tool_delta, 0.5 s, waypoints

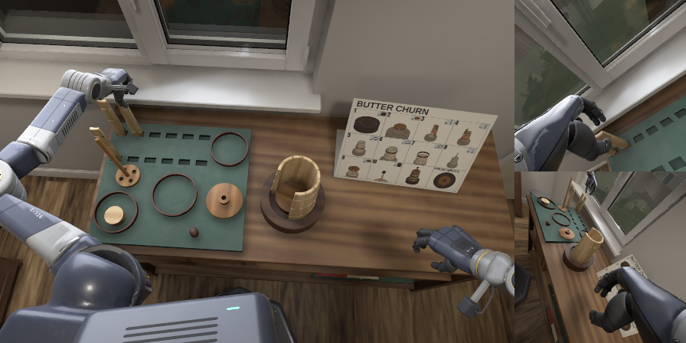R 388 842 145, 0 100 0, -54 0 84, 32, tips 15 23 124, 24 70 126, 6 70 125, -10 40 66, -22 38 59. L -384 919 621, 0 100 0, -5 0 -100, 31, tips 15 -24 124, 23 -69 126, 6 -70 126, -10 -40 66, -21 -39 60. Base. Camera 1195, 0 92 39, 100 0 0

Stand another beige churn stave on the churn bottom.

R500500500t500500500i499501500m500500500r500500500l500500500 L456478517501499501500t500500500i500500500m500500500r500500500l500500499 B500500500
